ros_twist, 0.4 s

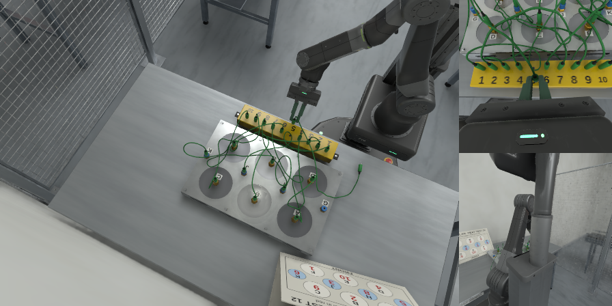R 271 -346 91, 65 5 -76, 8 -100 1, 12. Base. Camera 906 -300 1195, -34 -17 -93, -44 90 0

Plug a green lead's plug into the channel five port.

twist: {linear: {x: 0.073, y: 0.017, z: -0.028}, angular: {x: 0.03, y: 0.00, z: 0.19}}
gripper: {position: 0.000}
cmd_vel: {linear: {x: 0.000, y: 0.000}, angular: {z: 0.000}}
